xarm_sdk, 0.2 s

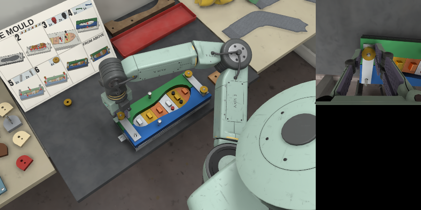R 619 100 86, 0 0 -100, 7 -100 0, 28. Base. Camera 143 312 1038, 39 -31 -87, -60 -80 2
arm.set_servo_cartesian([618.6, 99.9, 86.0, 179.9, -0.2, 4.0])
arm.set_gripper_position(199)
base.move(0.0, 0.0, 0.0)

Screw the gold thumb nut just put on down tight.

arm.set_servo_cartesian([618.8, 98.5, 86.0, 179.9, -0.2, -13.5])
arm.set_gripper_position(101)
base.move(0.1, 0.1, 0.0)
